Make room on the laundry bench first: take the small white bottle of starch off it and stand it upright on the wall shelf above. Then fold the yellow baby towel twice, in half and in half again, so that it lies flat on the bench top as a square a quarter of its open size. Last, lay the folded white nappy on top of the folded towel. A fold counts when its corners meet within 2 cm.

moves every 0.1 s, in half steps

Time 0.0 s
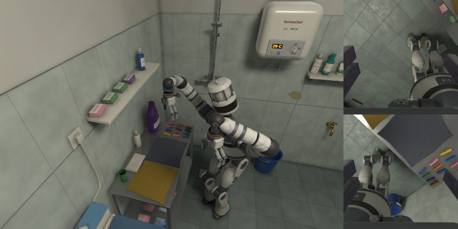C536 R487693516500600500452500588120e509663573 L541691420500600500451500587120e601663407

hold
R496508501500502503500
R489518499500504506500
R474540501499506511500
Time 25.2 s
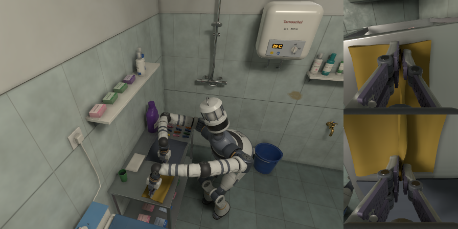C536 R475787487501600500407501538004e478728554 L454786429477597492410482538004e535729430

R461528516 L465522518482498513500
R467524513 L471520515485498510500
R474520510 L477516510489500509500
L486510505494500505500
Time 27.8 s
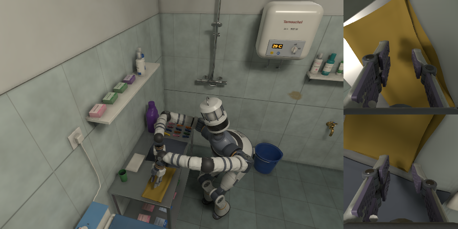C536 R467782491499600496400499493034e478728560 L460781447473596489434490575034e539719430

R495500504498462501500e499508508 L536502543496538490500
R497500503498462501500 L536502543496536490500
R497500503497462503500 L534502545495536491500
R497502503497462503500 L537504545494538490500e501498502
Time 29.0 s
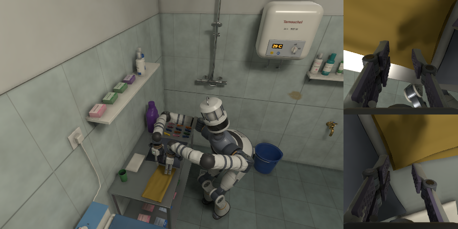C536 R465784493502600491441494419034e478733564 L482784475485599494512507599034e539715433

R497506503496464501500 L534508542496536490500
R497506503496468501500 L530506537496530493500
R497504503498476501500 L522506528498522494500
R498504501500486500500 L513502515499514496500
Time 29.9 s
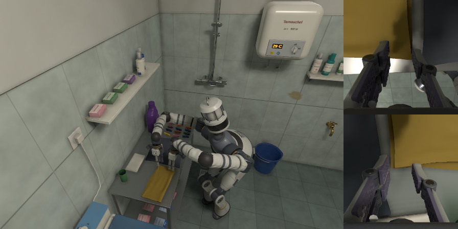C536 R464785494504599490464492407034e478734565 L489785484490599495536509593034e538716436

R500518500 L503518500498500494500
R502532499 L508530501496500493500
R502536499500502500500 L508536501496498493500
R502530499 L507532499496498493500
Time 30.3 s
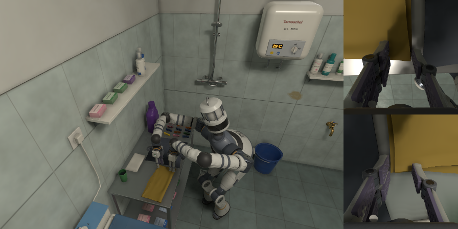C536 R464791493504599490463492407034e478736565 L490790484495600492536509593034e536718438

R500520500 L503520500
R500512500 L502510499
R500506500 L502506499
R500506500 L500506500
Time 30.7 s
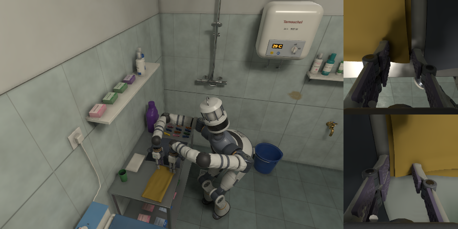C536 R464794493504599489463492408034e478737565 L491794484497600492536509593034e535719439

R500506500
R500506500500500500490 L500504500502500499490
R499506498 L499504498
R499506496500500500490 L499504496500500500490
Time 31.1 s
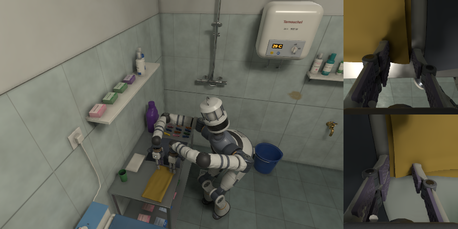C536 R464794493503599489463491408034e478737565 L491794484497600492536509593034e535720439

R498506494 L498504494
R496506493 L498504491500500500490
R495504491500500500490 L496504490502500499490
R495506488500500500490 L495504488502500499490
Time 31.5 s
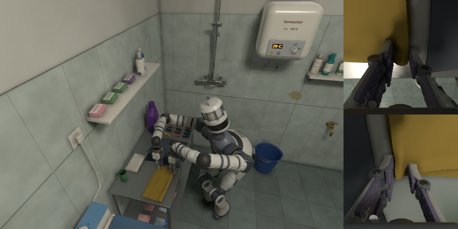C536 R464794492503599489463491408015e477737564 L490794482496600492536509593024e536720438

R496506490500500500493 L495504488499500498490
R498504491500500500493 L496504490
R496504493500500500495 L498504494500500500493
R496506493500500500495 L498506494502500499493
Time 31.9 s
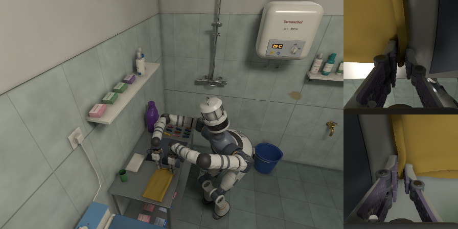C536 R463794490503599489463491408008e477737562 L489794480496600491536509593009e536720437

hold
hold
R502480506506500498500 L502480506503500497500
R505454512509500495500 L505456512507500496500
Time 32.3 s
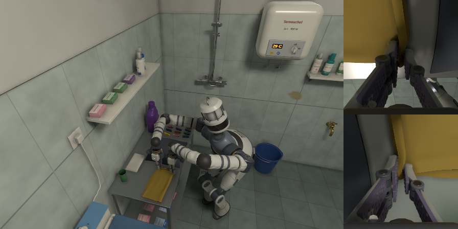C536 R463793490504599490463492408007e477736562 L489793481497600493536508593008e536719437

R502430506512498495500 L504434507510500496500
R498426491512498495500 L496430493510502496500
R485438462509498495500 L485446462507502496500e510494472
R476458436e499482411 L476470436505500496500
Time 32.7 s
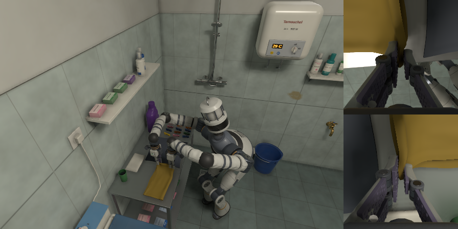C536 R463781490507600496463499407007e478729554 L489781480499600499537502593008e539715434

R470474417e502494400 L468488419
R469482413 L467494414
R469490416494502505500 L469500416
R469494416488502508500 L469504416
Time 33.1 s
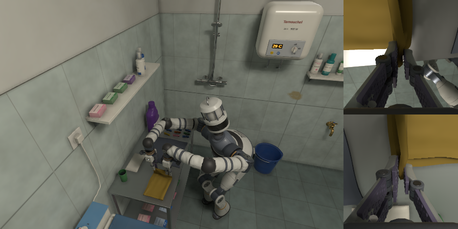C536 R457775474509600497464501407007e480728534 L483778464501600500537499593008e540718427

R469502416482502510500 L469506416
R468504419480500510500 L468508419
R473506430481500509500 L473510430
R479504446485500508500 L479508446
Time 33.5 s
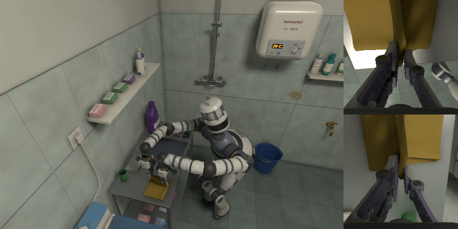C536 R451776456504599485463488408007e484729521 L477779446501600500537499593008e540721424

R488502468 L489504470
hold
R499500498498502501500
hold
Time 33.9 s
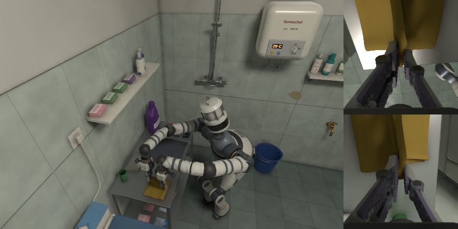C536 R449776452502598482463484408007e485730518 L475780442501600500537500593008e540722423

hold
hold
R493498483500500506500 L495508491502500506500
R488500465501500513500 L493516483505500512500e513510467
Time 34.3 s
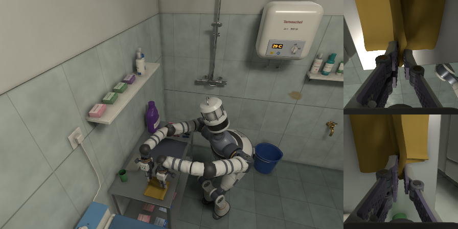C536 R449776452502598481463483409007e486730517 L475780442500600500537500593008e540722422

R486510457502502517500 L492522475506500513500e517514461
R487522461502502517500 L493526477505500512500e515514466
R490534474501502513500 L494526481504500510500e513514470
R493544483499500511500 L495526486502500509500
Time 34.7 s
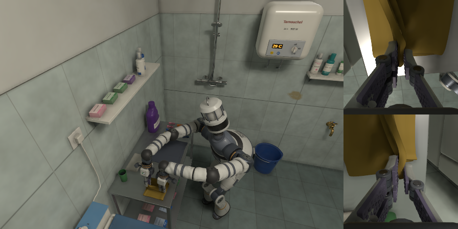C536 R447779444492598483464481409007e491732508 L473785437491600503537500593008e543725415

R496546490499500508500 L497524487502500506500
R496540493500500506500 L496520490502500506500
R500524494 L499512493
R500508497 L500504497
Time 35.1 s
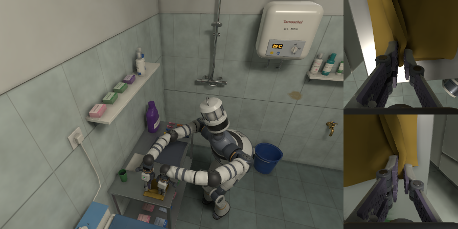C536 R446788442487598483465479409007e489735509 L473789434486599505537501593008e545727412

hold
hold
R500500500500500500517 L500500500500500500516
hold
hold
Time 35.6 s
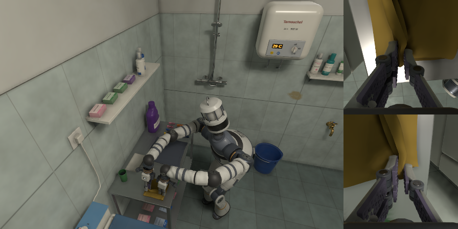C536 R446788442487598483465479409007e489735509 L473789434486599505536501593008e545727412

hold
hold
hold
hold
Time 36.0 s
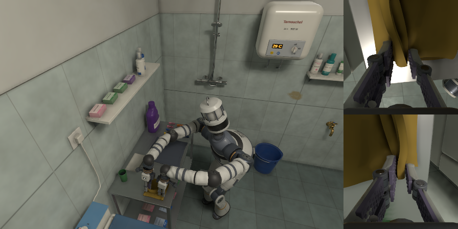C536 R446788442487598483465479409021e489735509 L473789434486599505536501593024e545727412

hold
R499500498500500500524 L499500498500500500524
R496492490 L498498494
R491482478500500500540 L496496490
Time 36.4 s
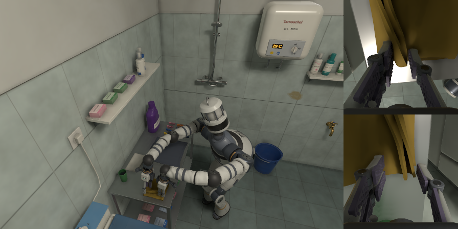C536 R446787440487598483465479409052e491736507 L472789434486599505536501593024e545727412

R492464488500506500540e560500432 L495490486
R495446510499512498540e526480475 L495486486
R485448534500522497531e477468534 L496476493
R480474550500532494500e450476568 L497468497
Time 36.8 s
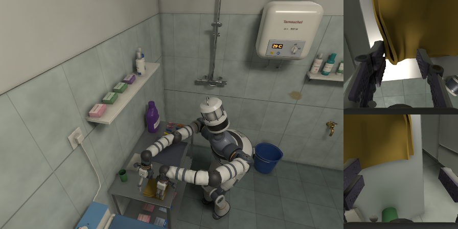C536 R443777443487598484455479413114e496733501 L472785431486599505537501593048e545726412

R478496560499538493500 L504460499
R478506562498540491500 L514456504
R478506562498540491500 L529458506
R478506562499540490500 L542468508
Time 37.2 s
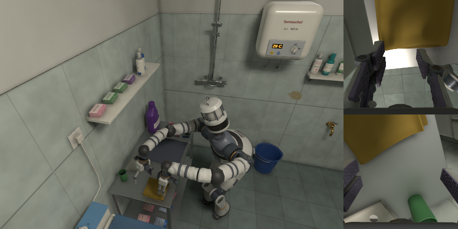C536 R438778456488598486431481430114e486730517 L476777432486599504536501593048e548721412

R478506562499538490500 L549476510
R478506562499540490500 L552480510
R479506561498540491500e482506546 L552480510e533484474
R479506561498540491500 L553482509e533490474
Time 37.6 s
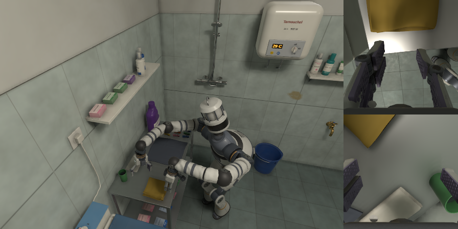C536 R434779467490599488415485450114e481730527 L485773434485599504536501593048e556716406

R478506562499538490500 L553482512
R476506561499538490500 L553482512
R478504560499540490500 L553480512
R479506561499540493500 L552480510
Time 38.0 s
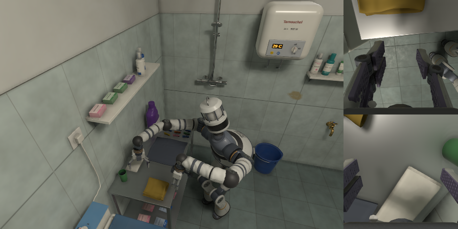C536 R429781481494599489402491480114e479731535 L497768437485599504536501593048e563712402

R478506562499540493500 L552480510
R478506560498538491500 L552482510
R478506560499538490500 L552482510
R478506562501540492500 L549482510e526500485
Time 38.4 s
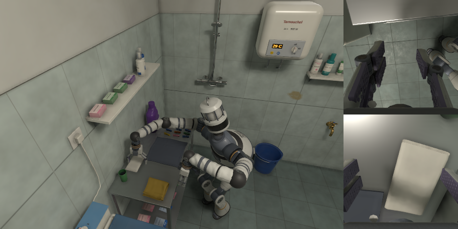C536 R424782493496599489400497507114e477731542 L507764439485599504536501593048e571709399

R479504555499536493500 L542484508e518510484
R483504547499530493500 L535490506e514512485
R487504533499522496500 L525494504e508508491
R492502521500514497500 L515494502
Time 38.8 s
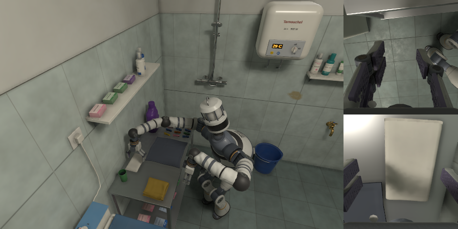C536 R421783501498599489403501526114e477732547 L513762440486599505536501593048e574711396

R496500511502508499500 L510496502
R498500504
hold
hold
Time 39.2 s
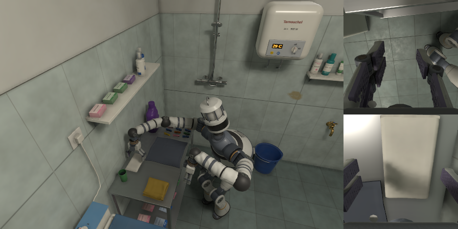C536 R420783503499599490404502529114e477732547 L515762441486599505536501593048e575711396

R498504501
R491518505504498502500
R484532509508498501500
R481542509
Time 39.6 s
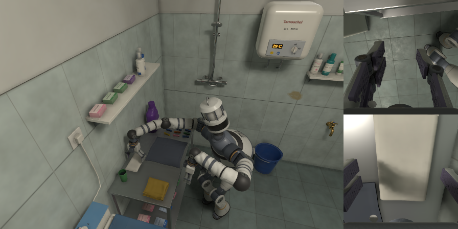C536 R418787504499600493404501528114e477734544 L515762441486599505536501593048e575711396

R485544508506500500500
R491542505
R496534498
R499522498
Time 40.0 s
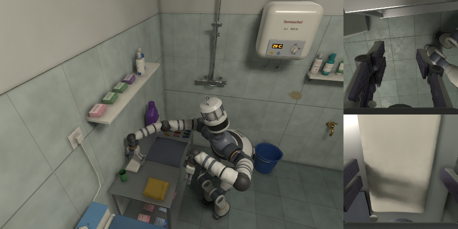C536 R417795505499600495404500528114e477738541 L515762441486599505536501593048e575711396

hold
hold
R500498500500500500463
hold
R500500500
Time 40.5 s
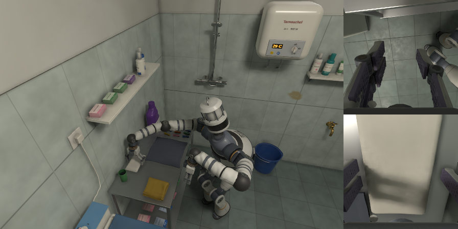C536 R417795505498600495404500528114e477738541 L515762441486599505536501593048e575711396

hold
hold
hold
hold
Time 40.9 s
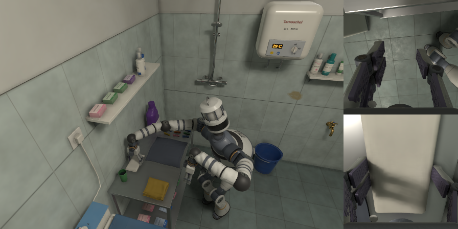C536 R417795505498600495404500529086e477738541 L515762441486599505536501593048e575711396

hold
hold
hold
hold
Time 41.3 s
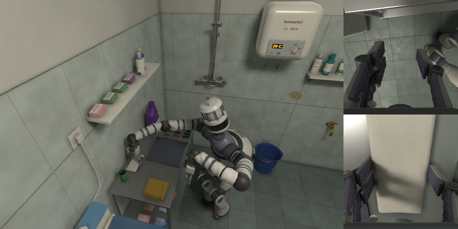C536 R417795505498600495404500528078e477738541 L515762441486599505536501593048e575711396

hold
R510478496e499492514
R523452490e498476528
R543438467e501466526
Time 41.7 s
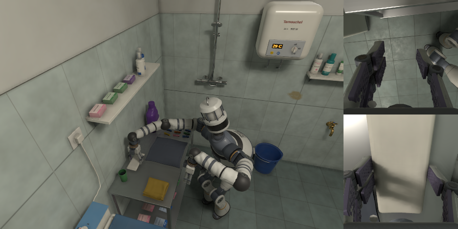C536 R420789503498600495404499529078e477736544 L515762441486599505536501593048e575711396

R558446441e505472509
R565466419
R564488406
R566498399
